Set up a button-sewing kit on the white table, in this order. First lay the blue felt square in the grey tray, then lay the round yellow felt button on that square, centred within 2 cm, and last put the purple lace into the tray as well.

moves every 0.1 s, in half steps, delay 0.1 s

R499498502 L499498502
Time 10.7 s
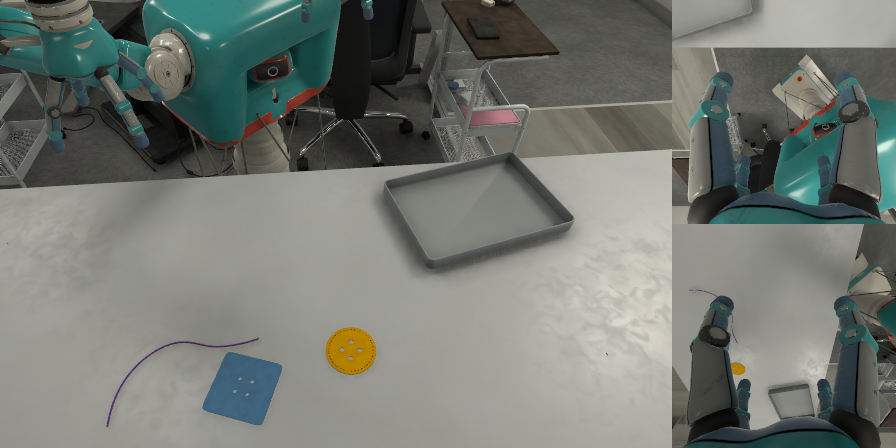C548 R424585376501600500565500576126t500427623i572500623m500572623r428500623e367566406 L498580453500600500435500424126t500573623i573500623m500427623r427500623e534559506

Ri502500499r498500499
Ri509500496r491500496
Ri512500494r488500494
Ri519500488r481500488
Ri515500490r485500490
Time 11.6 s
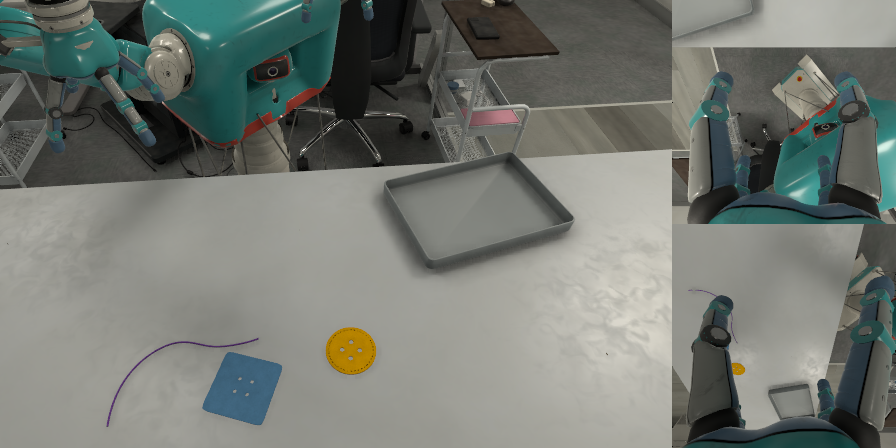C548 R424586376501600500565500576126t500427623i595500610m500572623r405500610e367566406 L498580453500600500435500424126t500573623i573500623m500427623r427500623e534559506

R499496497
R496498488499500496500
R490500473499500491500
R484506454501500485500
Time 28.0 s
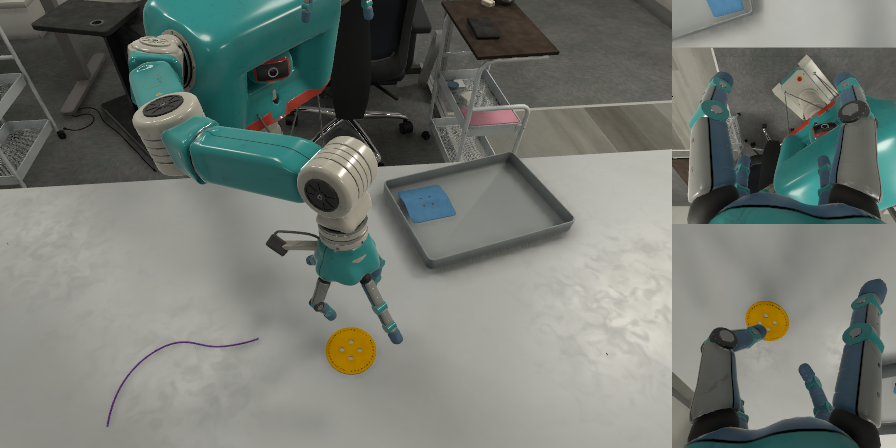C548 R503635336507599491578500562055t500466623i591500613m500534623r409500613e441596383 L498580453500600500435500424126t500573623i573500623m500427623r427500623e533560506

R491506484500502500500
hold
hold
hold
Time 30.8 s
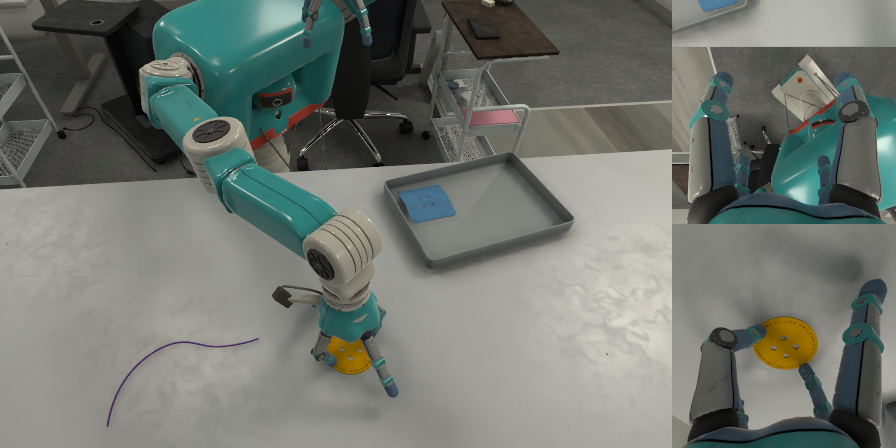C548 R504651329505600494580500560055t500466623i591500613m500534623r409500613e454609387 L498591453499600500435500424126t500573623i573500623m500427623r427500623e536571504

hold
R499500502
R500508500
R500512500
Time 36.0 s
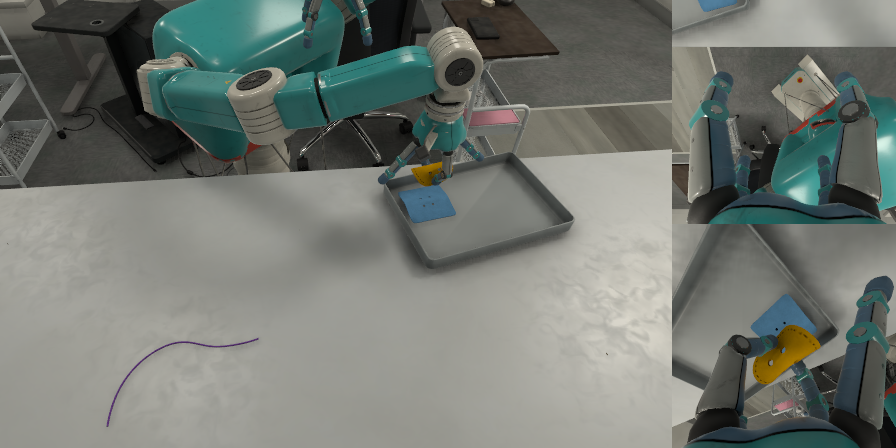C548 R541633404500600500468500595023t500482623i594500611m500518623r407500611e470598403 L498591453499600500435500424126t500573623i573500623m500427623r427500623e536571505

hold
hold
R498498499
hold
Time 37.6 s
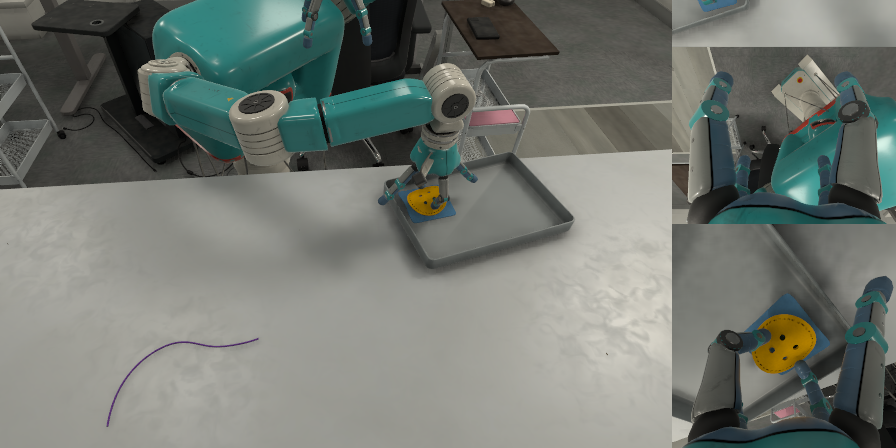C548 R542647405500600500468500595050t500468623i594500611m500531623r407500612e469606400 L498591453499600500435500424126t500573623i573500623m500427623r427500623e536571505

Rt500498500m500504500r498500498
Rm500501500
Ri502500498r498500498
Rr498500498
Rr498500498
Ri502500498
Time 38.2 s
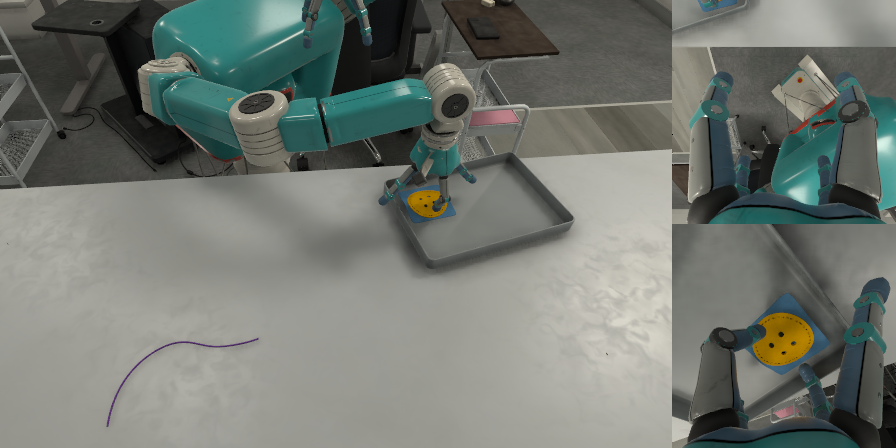C548 R542647405500600500468500595055t500466623i592500612m500534623r410500614e469606400 L498591453499600500435500424126t500573623i573500623m500427623r427500623e536571505

hold
Ri504500496r496500497
hold
R497492501
R497478501r497500497
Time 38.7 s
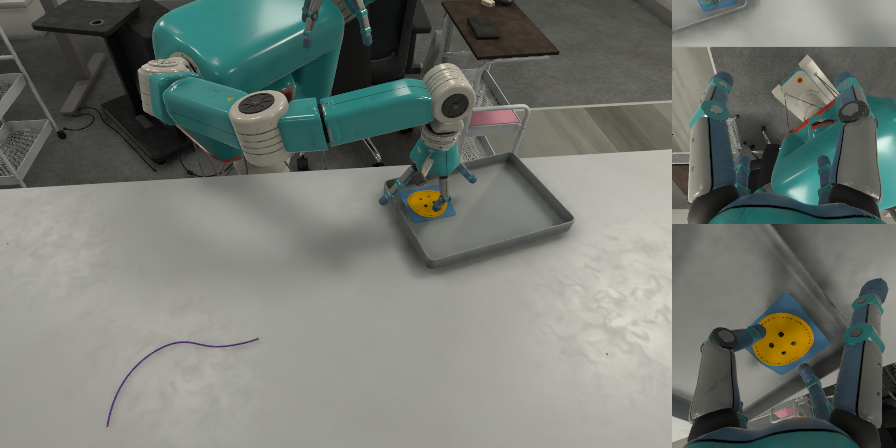C548 R541647405500600500468500595055t500466623i592500612m500534623r408500612e469606400 L498591453499600500435500424126t500573623i573500623m500427623r427500623e536571505

R498460499r497500497
R493444496r497500497
R486436493
R479440488
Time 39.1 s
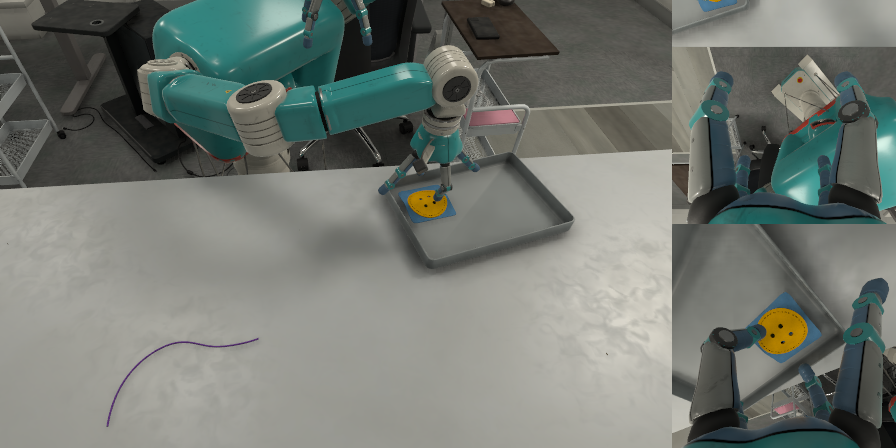C548 R540637404500600500468500595055t500466623i592500612m500534623r407500612e469601401 L498591453499600500435500424126t500573623i573500623m500427623r427500623e536571505

R474450483
R474464483
R477476486e479478488
R485486495
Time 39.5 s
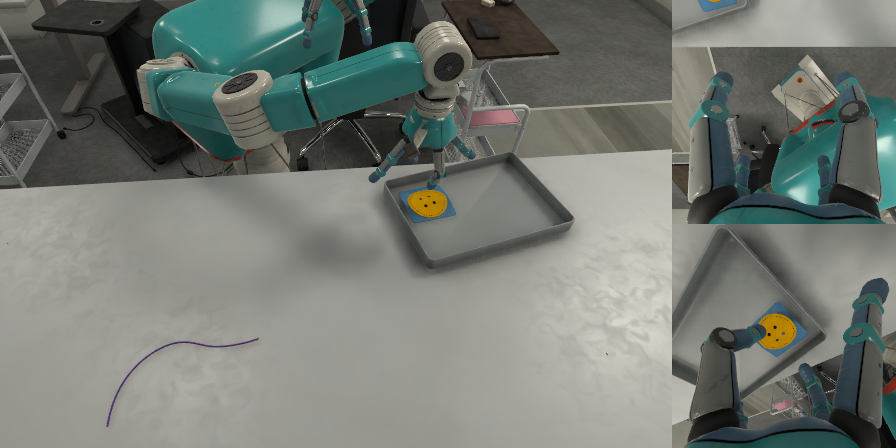C548 R536629401500600500468500595055t500466623i592500612m500534623r407500611e466597399 L498591453499600500435500424126t500573623i573500623m500427623r427500623e536571505

hold
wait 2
Rt500498500m500502500
Rt500489503m500511503
Rt500478503m500525503
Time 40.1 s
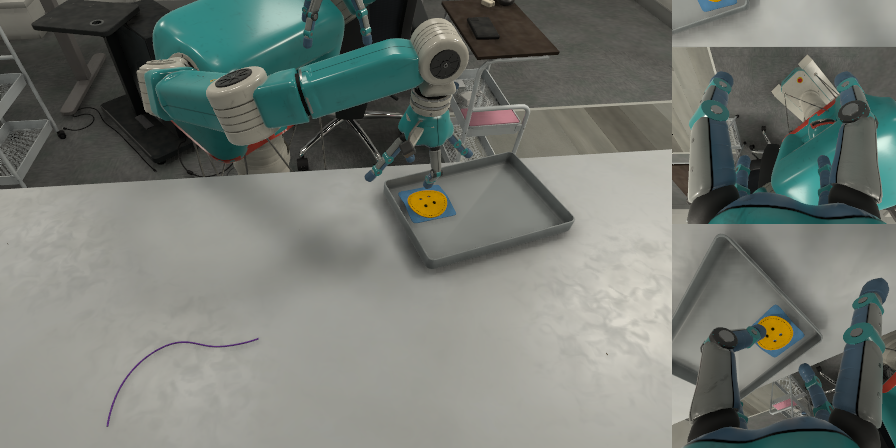C548 R534628400500600500468500595057t500464624i592500612m500535623r407500611e464595398 L498591453499600500435500424126t500573623i573500623m500427623r427500623e536571505

Rt500468500m500533500r498500498
Rm500528497
Rt500483496
Rr498500498
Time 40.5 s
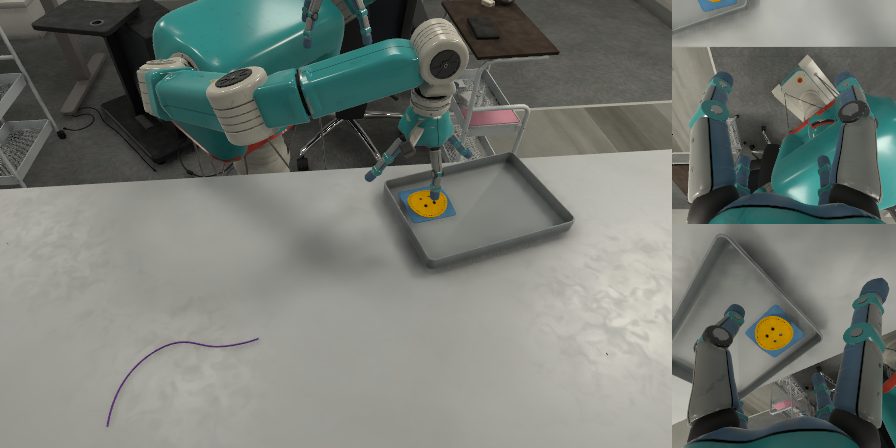C548 R534628400500600500468500595123t500432625i592500612m500569625r408500612e464595398 L498591453499600500435500424126t500573623i573500623m500427623r427500623e536571505

Rm500502499r496500496
Rt500499500
R489496494t500511501m500492500
R470498481t500513500m500488500
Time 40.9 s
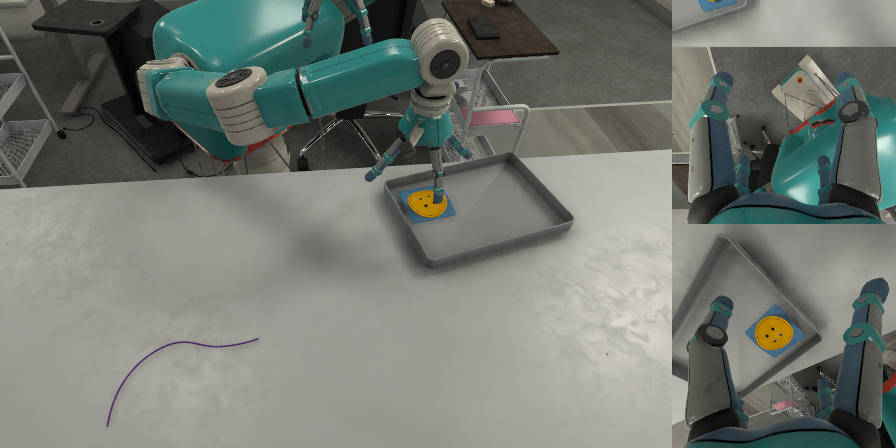C548 R534628400500600500468500595126t500427623i592500612m500572623r408500612e464595398 L498591453499600500435500424126t500573623i573500623m500427623r427500623e536571505

R450498466500498500500t500511500m500489500e452492462
R433498456t500507499m500490499e435488455
R422498450500498500500t500506499m500490499e421492452
R414502443500498500500t500505500m500489500e417500452
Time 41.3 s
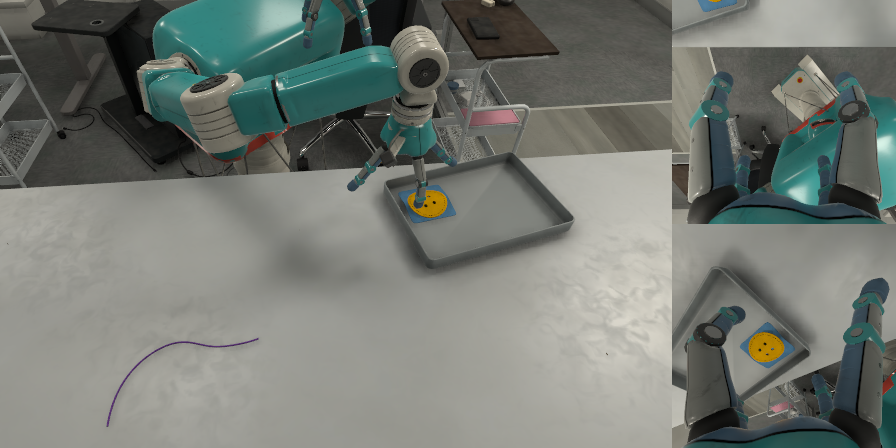C548 R525628393500600500467500595104t500441623i592500612m500559624r408500612e454594391 L498591453499600500435500424126t500573623i573500623m500427623r427500623e536571505

R411500440499496502500t500506500m500488500e415506458
R410498442499496502500t500507500m500488498
R410500442500496500500t500507500m500488495
R411500440500496500500t500508500m500488491
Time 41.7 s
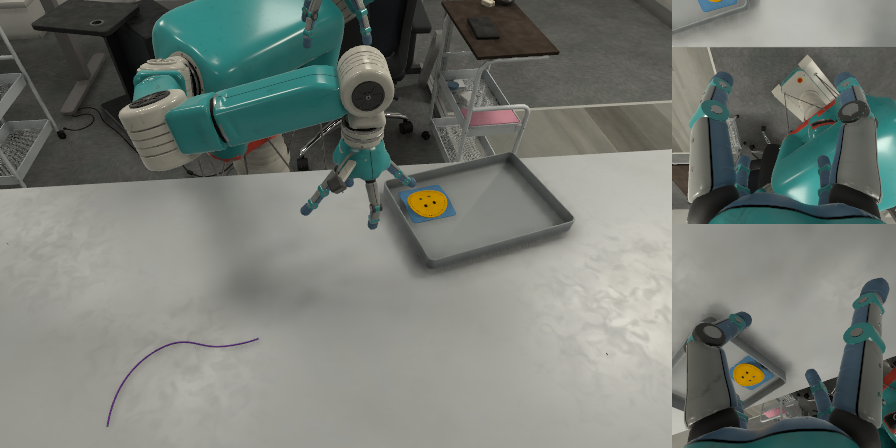C548 R503629379500600500465500594080t500450623i592500612m500543622r408500612e430595380 L498591453499600500435500424126t500573623i573500623m500427623r427500623e536571505

R411498440500496500500t500507499m500488490
R412498442500496500500t500507497m500489493
R412500442500496500500t500509493m500489496
R411500440499496502500t500511491m500490499
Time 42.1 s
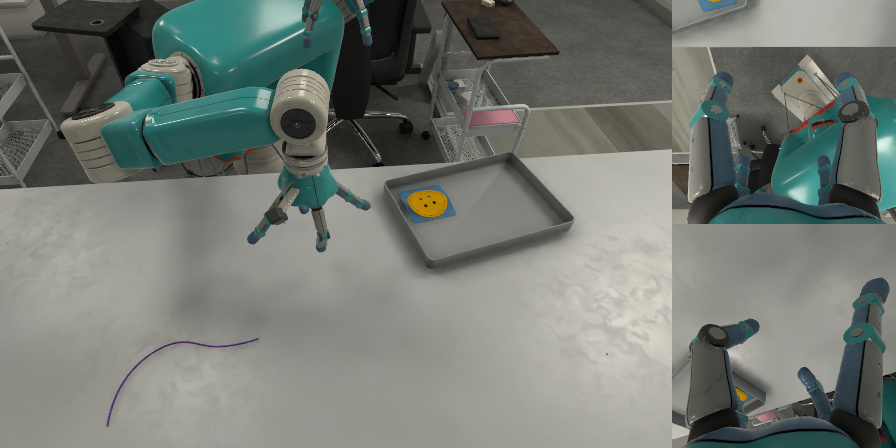C548 R484630365500600500462500592056t500459621i592500612m500529612r408500612e412596377 L498591453499600500435500424126t500573623i573500623m500427623r427500623e536571505

R411500440499496502500t500512491m500489499
R413498440500496500500t500509495m500495500
R410500442t500507498m500495500
R410500442498496499500t500505499m500497500
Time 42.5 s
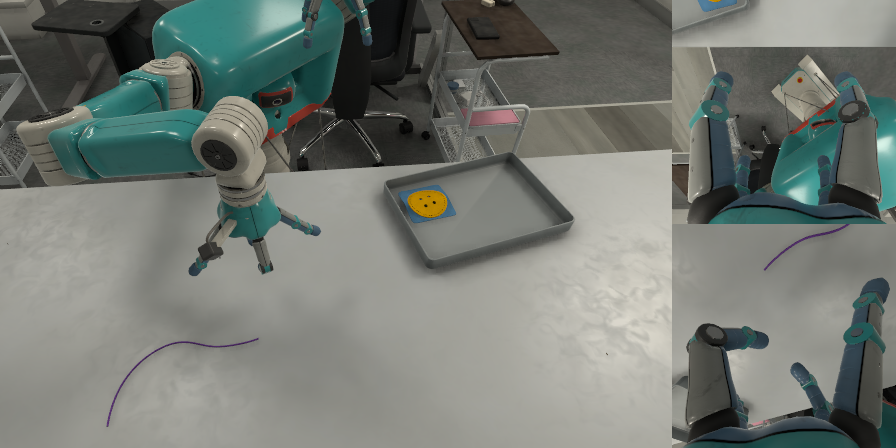C548 R465630352500600500459500591032t500473612i592500612m500519611r408500612e398597379 L498591453499600500435500424126t500573623i573500623m500427623r427500623e536571505

R413502440t500505500
R414508441500498500500t500507500
R421514447500498500500t500506500
R429516454t500505500
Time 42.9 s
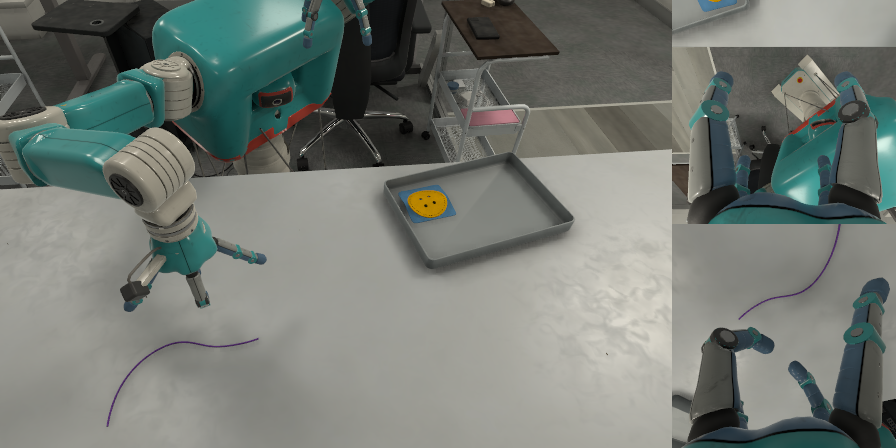C548 R448632340500600500457500590024t500479612i592500612m500516611r408500612e390598380 L498591453499600500435500424126t500573623i573500623m500427623r427500623e536571505

R445516464499498502500t500501499m500497499
R460516474t500503497i502500498m500493496r498500498
R476512483t500502500i504500496m500501500r496500496
R489502494498500499500t500501501m500502501
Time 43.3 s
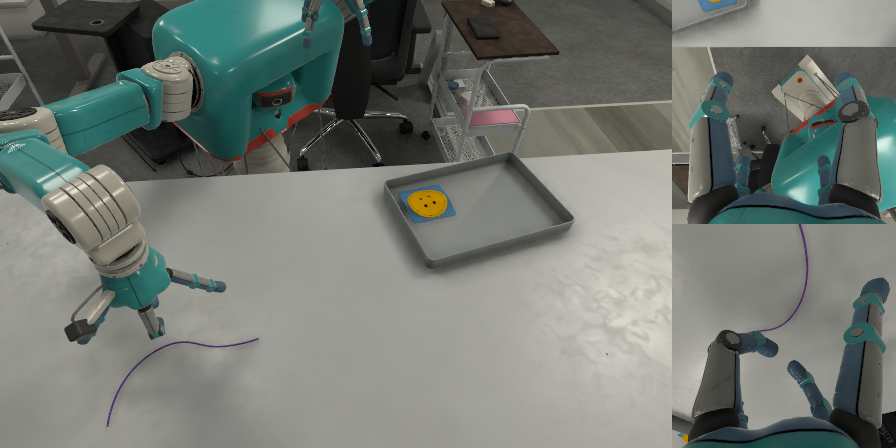C548 R436636331499600500456499590017t500483610i592500612m500513610r408500612e386599382 L498591453499600500435500424126t500573623i573500623m500427623r427500623e536571505

hold
Ri504500496
hold
R497506501
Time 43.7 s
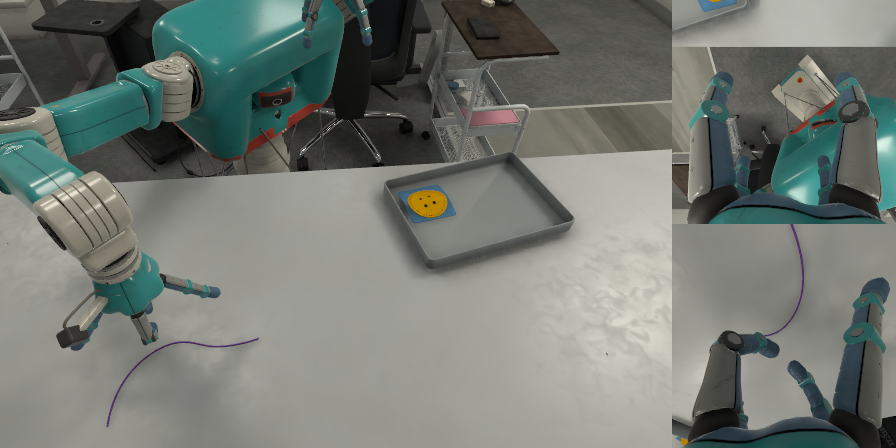C548 R434637330500600500456500590017t500484611i592500612m500515611r408500612e385599382 L498591453499600500435500424126t500573623i573500623m500427623r427500623e536571505

R497524501
R497540501
R497550501
R499550504501500498500
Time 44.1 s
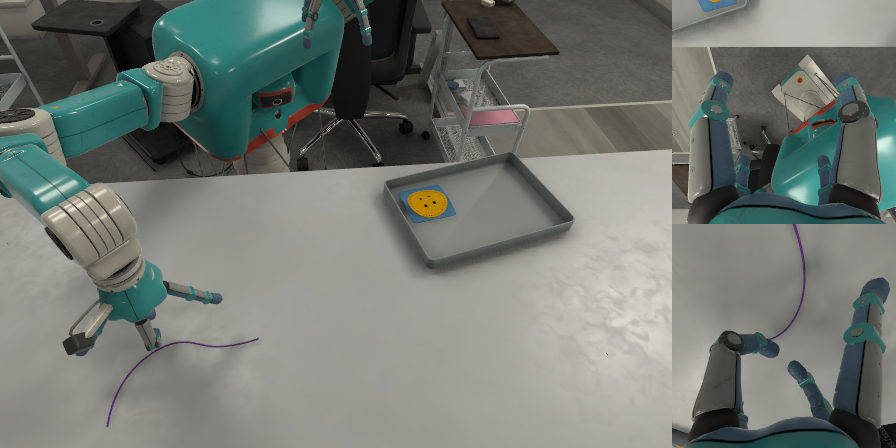C548 R434644330499600500456500590018t500484611i592500612m500515611r408500612e383601382 L498591453499600500435500424126t500573623i573500623m500427623r427500623e536571505

R499546502
R499536502
R497526501
R497514501
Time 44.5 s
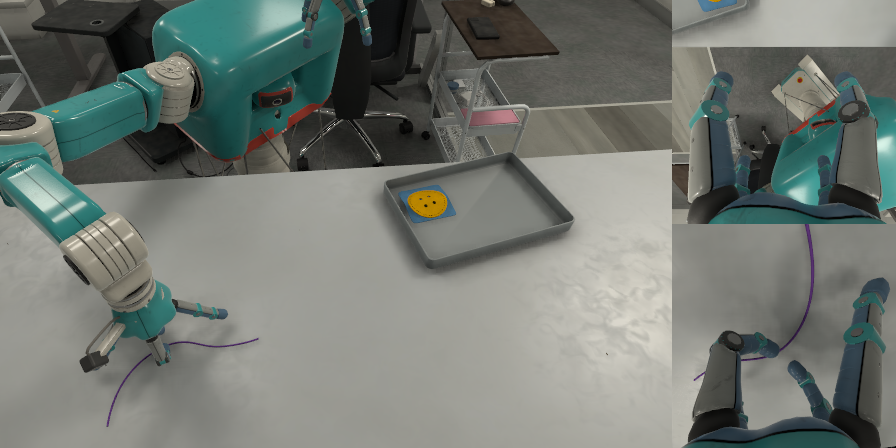C548 R434654331500600500456500590018t500484611i592500612m500515611r408500612e382602382 L498591453499600500435500424126t500573623i573500623m500427623r427500623e536571505

R499504502
hold
hold
hold
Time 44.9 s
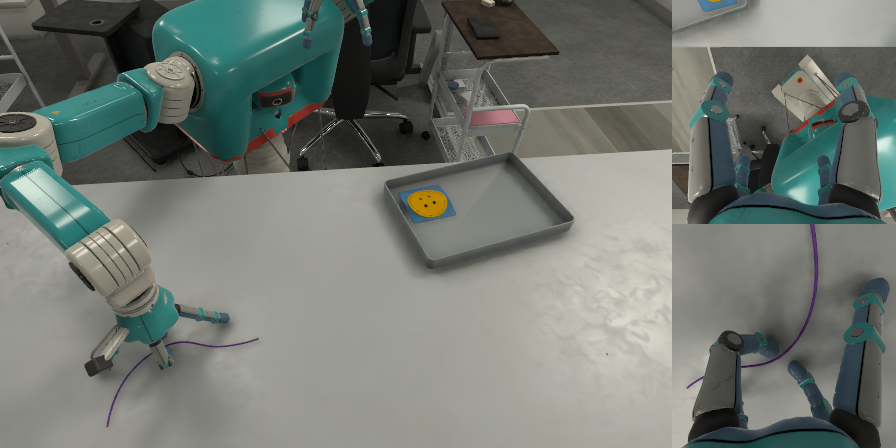C548 R434655331500600500456500590018t500484611i592500612m500515611r408500612e382603382 L498591453499600500435500424126t500573623i573500623m500427623r427500623e536571505

R498500499
R498504499
R498506499
R500504500
Rt500505500m500495500
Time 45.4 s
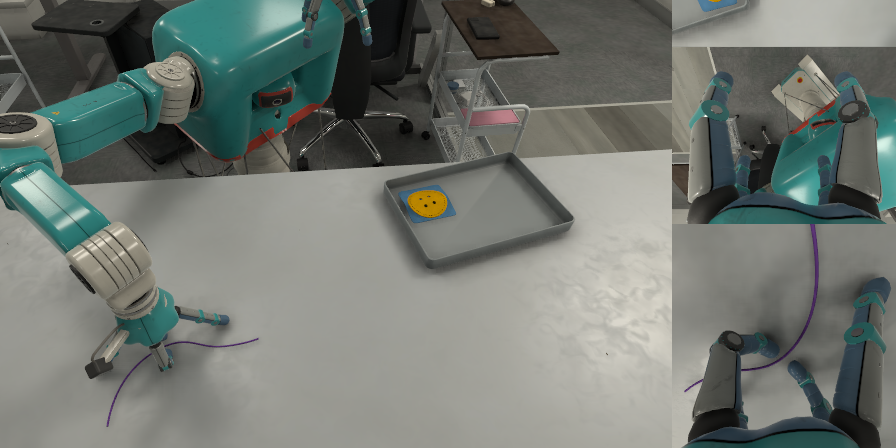C548 R434656330500600500456500590017t500484611i593500612m500515611r408500612e382603382 L498591453499600500435500424126t500573623i573500623m500427623r427500623e536571505

R499500502
hold
R498498499500500500500t500504500m500495500
Rt500504500m500495500
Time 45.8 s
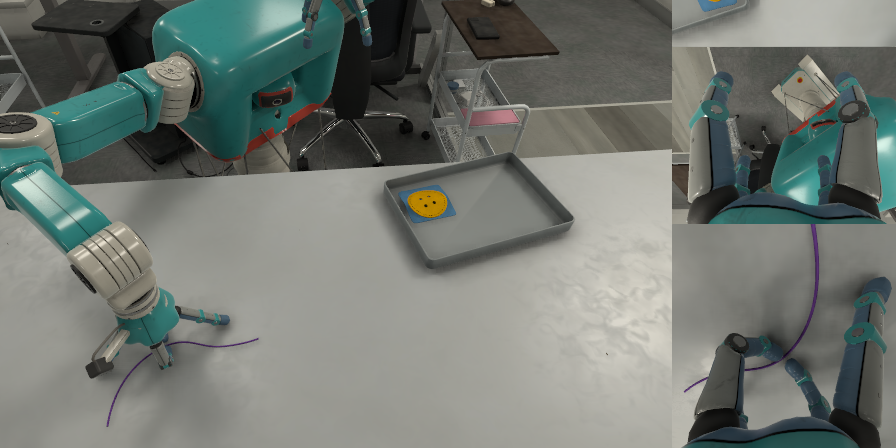C548 R434656330500600500456500590007t500490611i593500611m500510611r407500612e382603382 L498591453499600500435500424126t500573623i573500623m500427623r427500623e536571505

Rt500504500
R499498502t500504500m500495500
Rt500504500
Rt500501499m500497498r497500497
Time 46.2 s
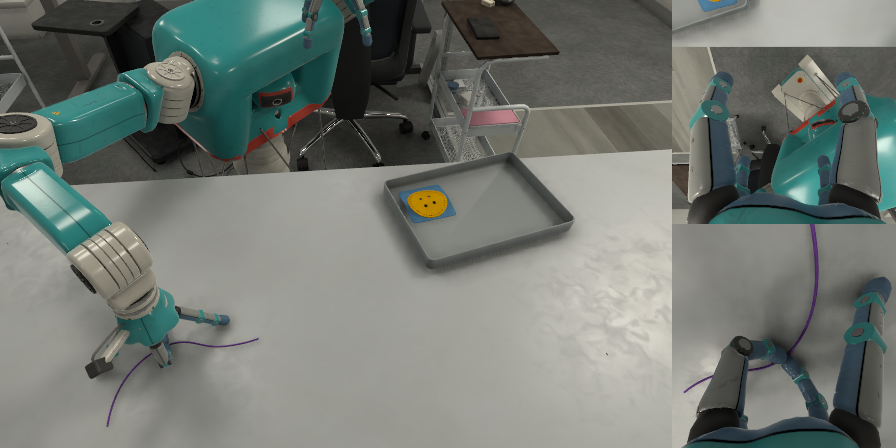C548 R434656331500600500456500590000t500495611i593500611m500505611r407500612e382603382 L498591453499600500435500424126t500573623i573500623m500427623r427500623e536571505

Rt500504497i501500499m500494496r499500499
Rt500506495i498500502m500491493r502500502
R501490503t500506496i495500504r504500503
R503476503i494500504r505500504
R509458505i494500504r505500504
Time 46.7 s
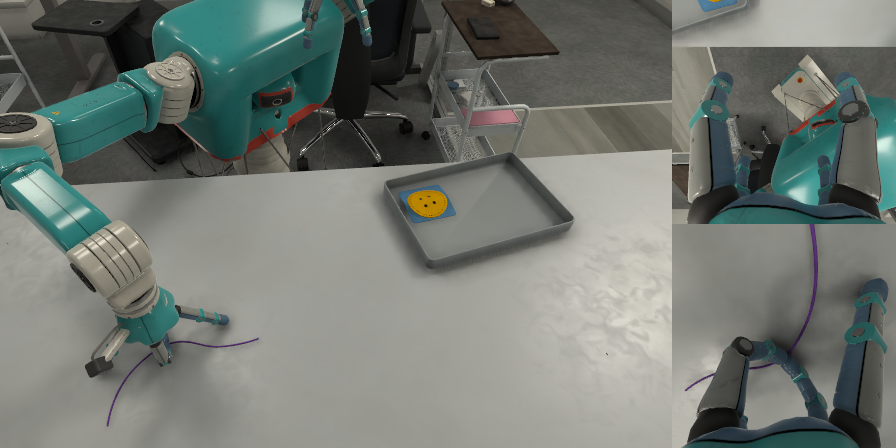C548 R434654331500600500456500590000t500495611i589500615m500505611r411500614e382603382 L498591453499600500435500424126t500573623i573500623m500427623r427500623e536571505

R511442506498498499500i495500503r505500503
R514430507497498497500i494500503r503500502
R518416510497496497500i494500503r502500501
R521404512495496496500i494500503r504500502
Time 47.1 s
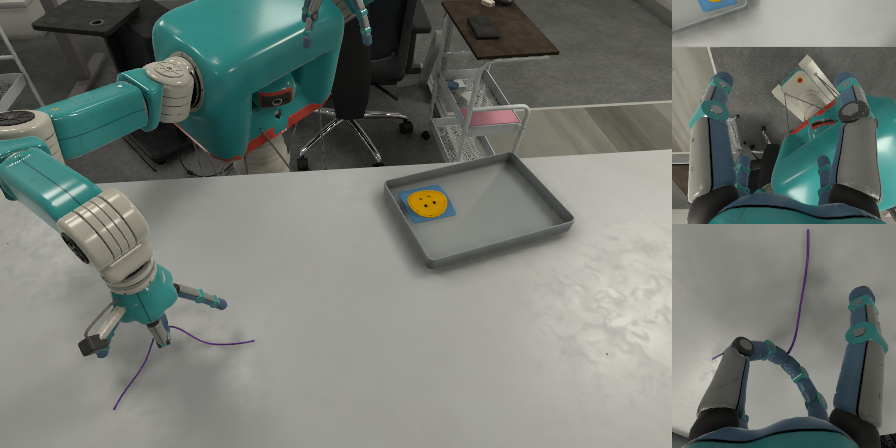C548 R437642332501600498455502589000t500495611i583500618m500505611r415500617e383601382 L498591453499600500435500424126t500573623i573500623m500427623r427500623e536571505

R523400512493496496500i494500503
R529402514493494496500r504500502
R538406519493494496500r504500502
R549414523494494494500i498500501r504500502
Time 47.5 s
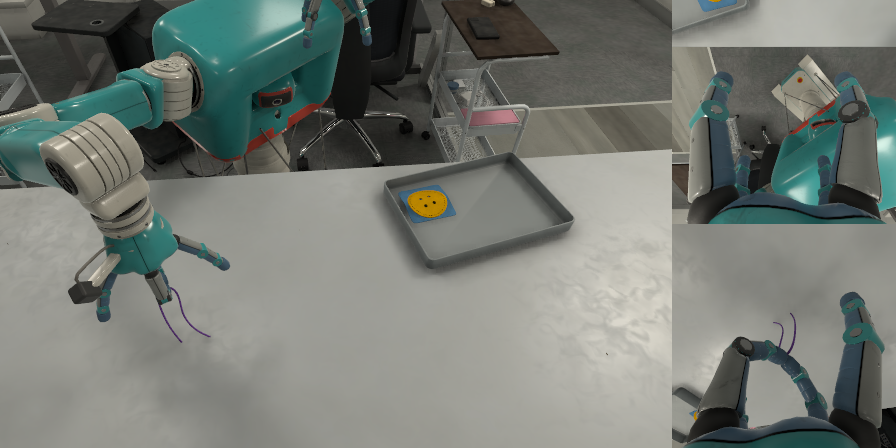C548 R445619335505600493451509587000t500495611i577500621m500505611r420500620e390596381 L498591453499600500435500424126t500573623i573500623m500427623r427500623e536571505

R562424530494494494500r504500502
R575440534493494496500e551470500
R584458539493494496500r502500501e547468504
R589472543492494493500e546472503
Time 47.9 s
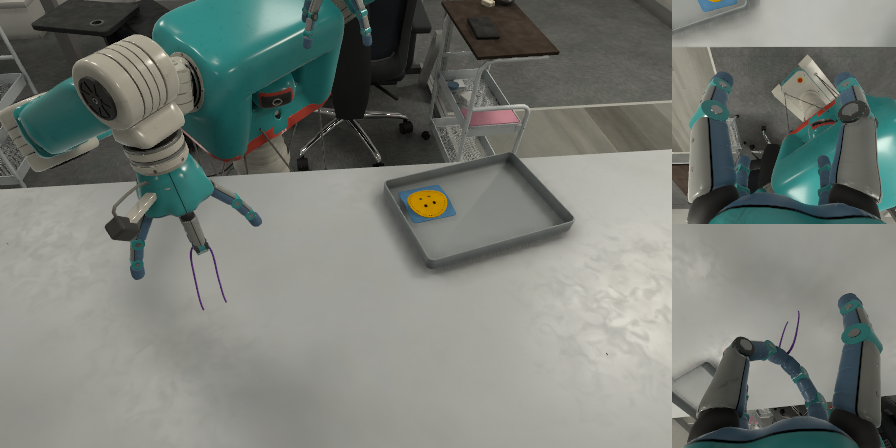C548 R461606342510599488448515584000t500495611i576500622m500505611r423500622e401590380 L498591453499600500435500424126t500573623i573500623m500427623r427500623e536571505

R591484542492494493500e546480503
R593492543491494495500r501500500e550488502
R593496544491494495500e554492502
R593498544494494494500e558494503
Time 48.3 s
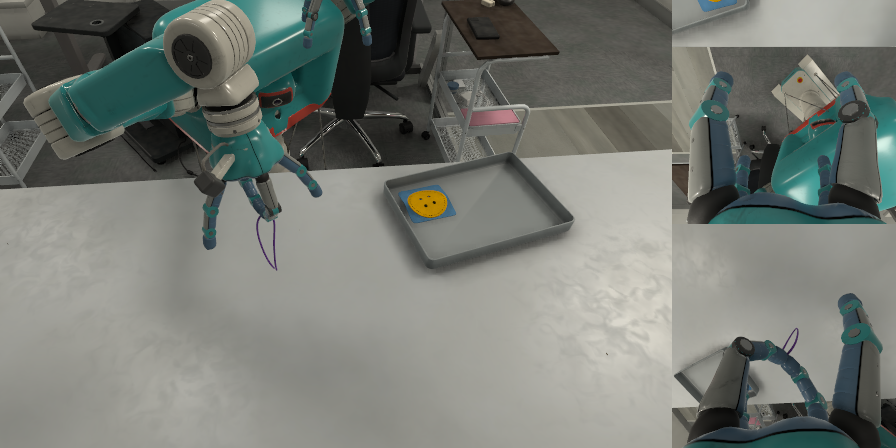C548 R482604352515597482445523580000t500495611i576500622m500505611r425500622e413587381 L498591453499600500435500424126t500573623i573500623m500427623r427500623e536571505

R593498543494494494500
R593498543491494495500
R593498543491496495500
R593498543491496495500
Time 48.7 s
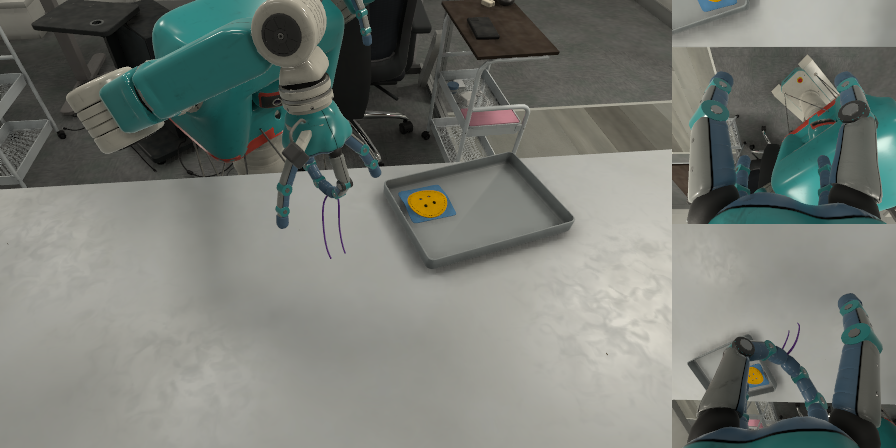C548 R500604360519596478443529577000t500495611i576500622m500505611r425500622e424586382 L498591453499600500435500424126t500573623i573500623m500427623r427500623e536571505

R593498543491494495500
R593498544493494496500
R593498544494496494500
R591502542493496496500
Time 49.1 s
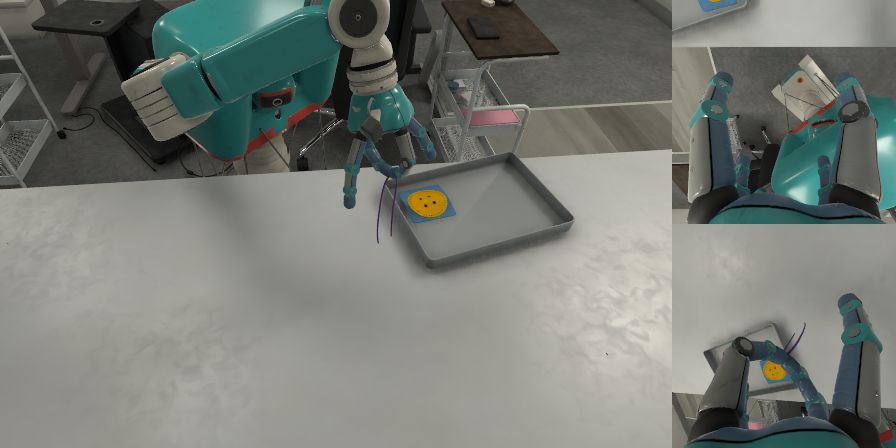C548 R523604370523593473441536573000t500495611i576500622m500505611r425500622e445584390 L498591453499600500435500424126t500573623i573500623m500427623r427500623e536571505

R588504541493496496500
R580506538493496496500
R567508532
R553510524
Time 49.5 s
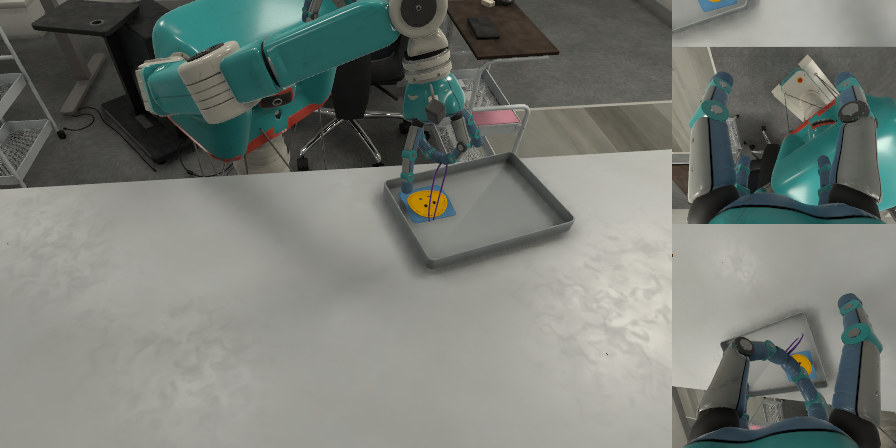C548 R541606378526592470440540569000t500495611i576500622m500505611r425500622e460585400 L498591453499600500435500424126t500573623i573500623m500427623r427500623e536571505

R540508518
R525504513
hold
hold
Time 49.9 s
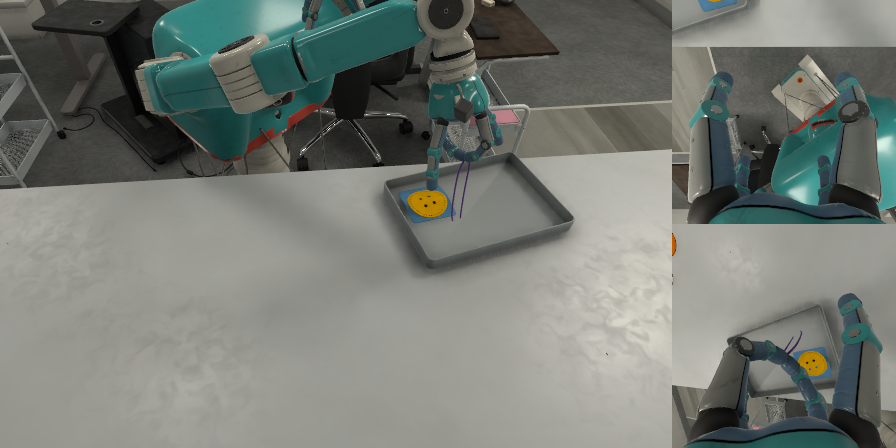C548 R547608381526592470440540569000t500495611i576500622m500505611r425500622e466586405 L498591453499600500435500424126t500573623i573500623m500427623r427500623e536571505

hold
hold
hold
hold
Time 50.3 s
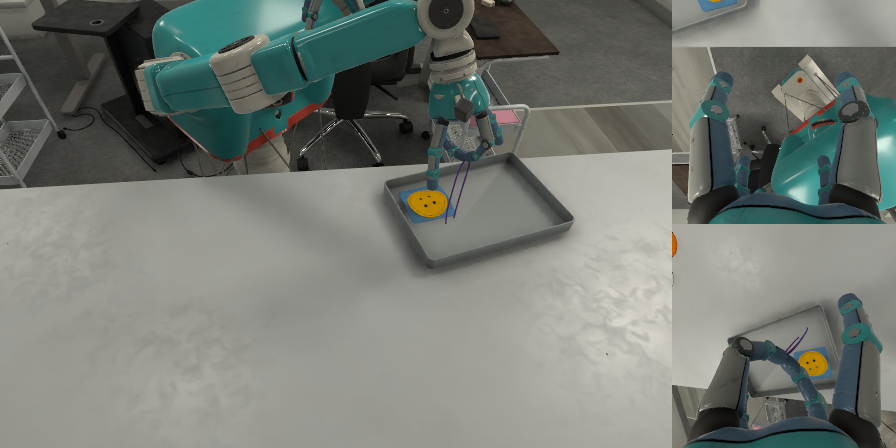C548 R547608381526592470440540569000t500495611i576500622m500505611r425500622e466586406 L498591453499600500435500424126t500573623i573500623m500427623r427500623e536571505

hold
R499498502
hold
hold
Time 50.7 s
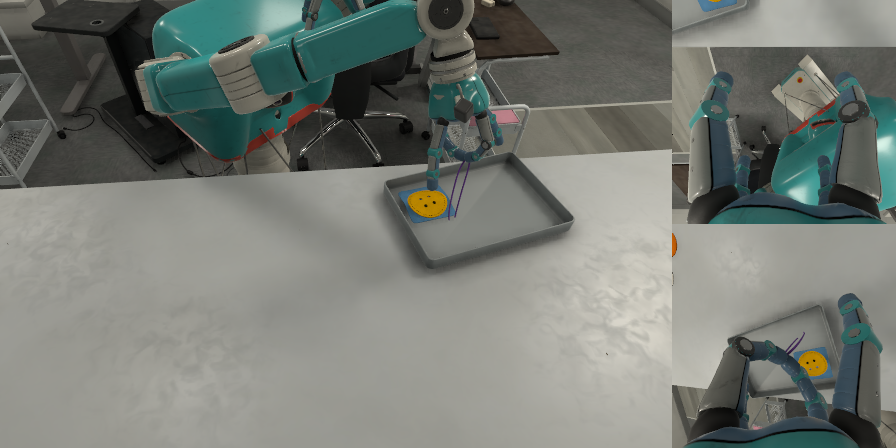C548 R547608381526592470440540569000t500495611i576500622m500505611r425500622e466586405 L498591453499600500435500424126t500573623i573500623m500427623r427500623e536571505

hold
hold
hold
hold
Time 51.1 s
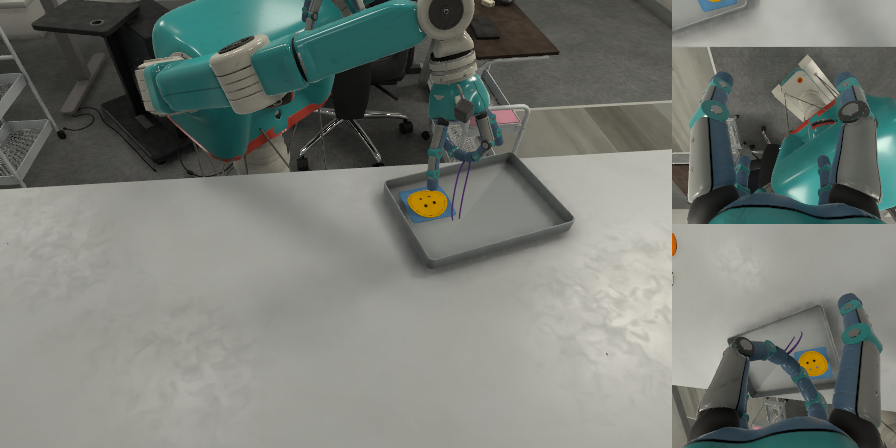C548 R547608381526592470440540569000t500495611i576500622m500505611r425500622e466586405 L498591453499600500435500424126t500573623i573500623m500427623r427500623e536571505

hold
hold
hold
hold
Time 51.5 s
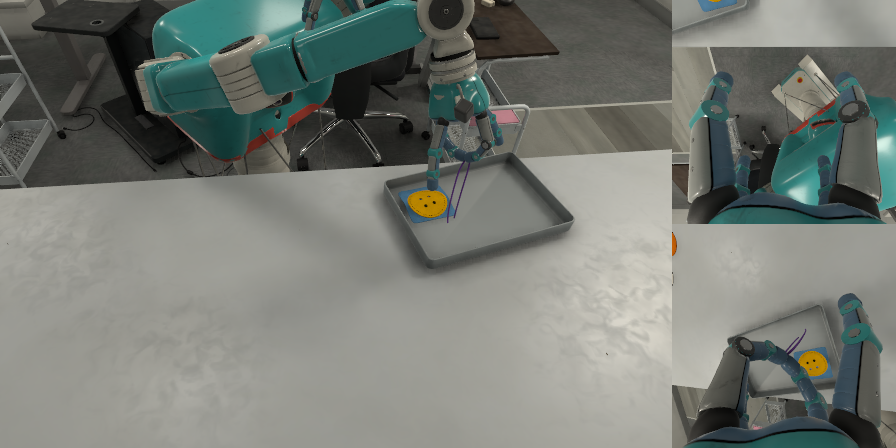C548 R547608381526592470440540569000t500495611i576500622m500505611r425500622e466586405 L498591453499600500435500424126t500573623i573500623m500427623r427500623e536571505

hold
hold
hold
hold
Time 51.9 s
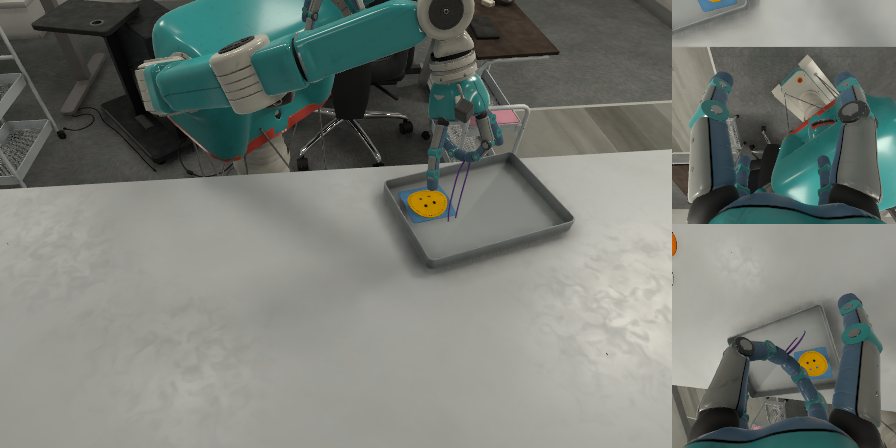C548 R547608381526592470440540569000t500495611i576500622m500505611r425500622e466586405 L498591453499600500435500424126t500573623i573500623m500427623r427500623e536571505

hold
hold
hold
hold
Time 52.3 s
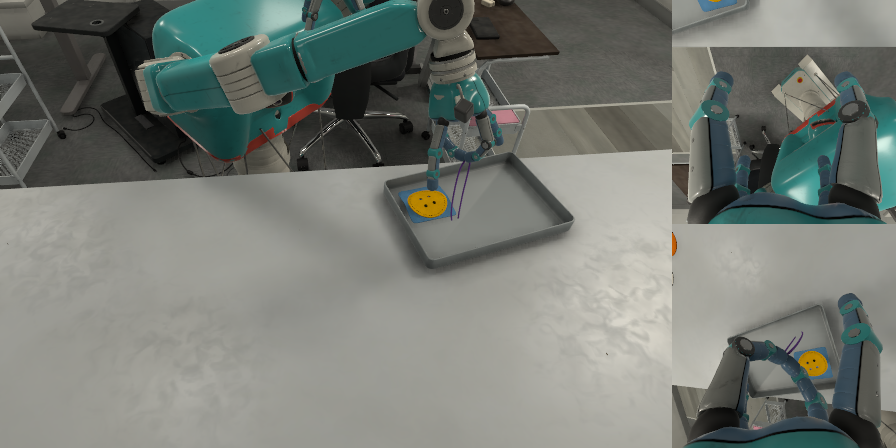C548 R547608381526592470440540569000t500495611i576500622m500505611r425500622e466586405 L498591453499600500435500424126t500573623i573500623m500427623r427500623e536571505

hold
hold
hold
hold
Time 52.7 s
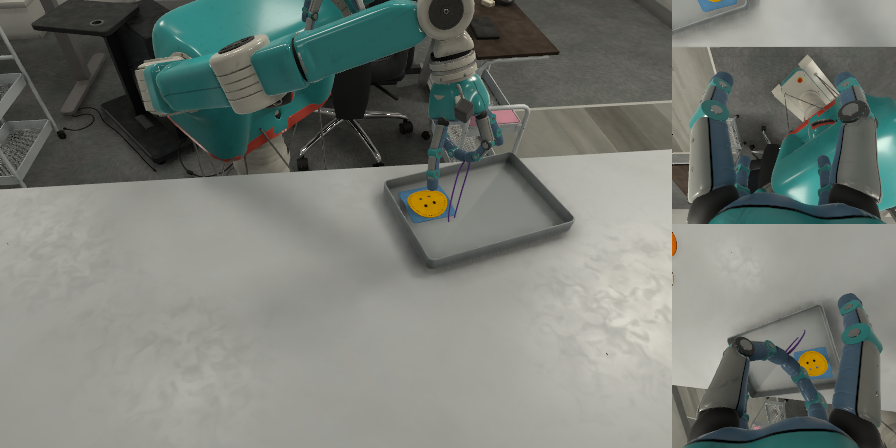C548 R547608381526592470440540569000t500495611i576500622m500505611r425500622e466586405 L498591453499600500435500424126t500573623i573500623m500427623r427500623e536571505

hold
hold
hold
hold
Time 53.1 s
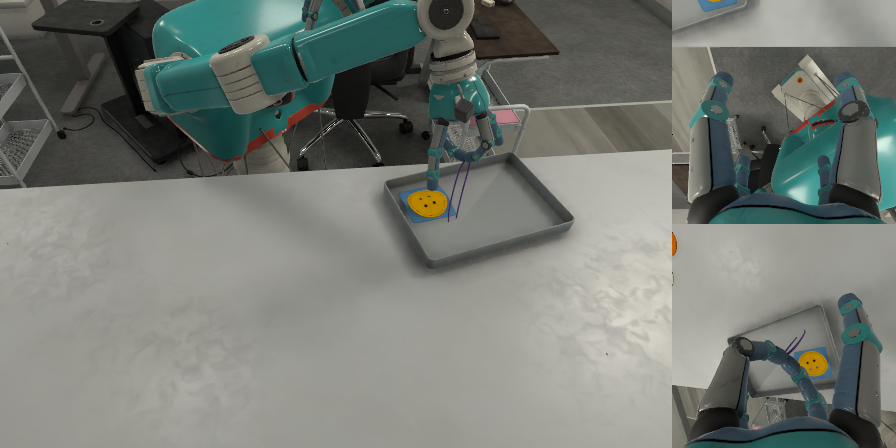C548 R547608381526592470440540569000t500495611i576500622m500505611r425500622e466586405 L498591453499600500435500424126t500573623i573500623m500427623r427500623e536571505

hold
hold
hold
hold
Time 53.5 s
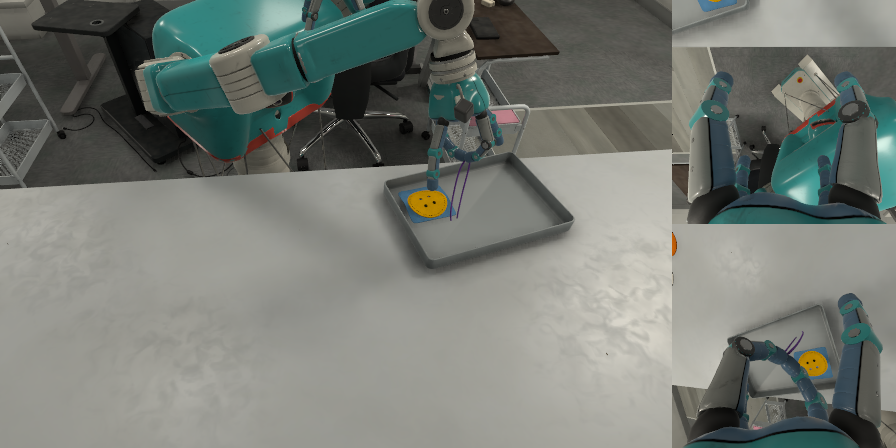C548 R547608381526592470440540569000t500495611i576500622m500505611r425500622e466586405 L498591453499600500435500424126t500573623i573500623m500427623r427500623e536571505

hold
hold
hold
hold
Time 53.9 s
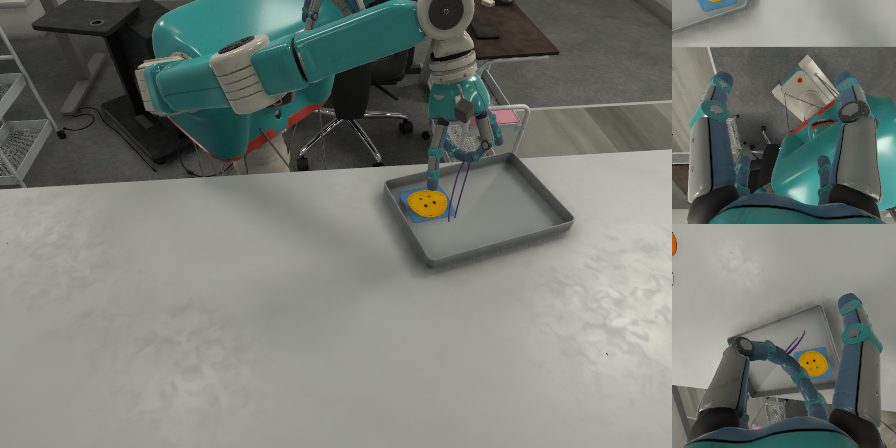C548 R547608381526592470440540569000t500495611i576500622m500505611r425500622e466586405 L498591453499600500435500424126t500573623i573500623m500427623r427500623e536571505

hold
hold
hold
hold
hold
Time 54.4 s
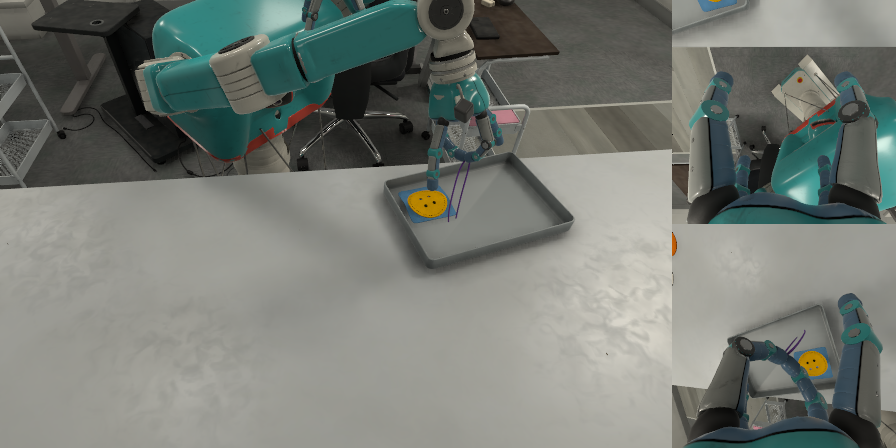C548 R547608381526592470440540569000t500495611i576500622m500505611r425500622e466586405 L498591453499600500435500424126t500573623i573500623m500427623r427500623e536571505

hold
hold
hold
hold
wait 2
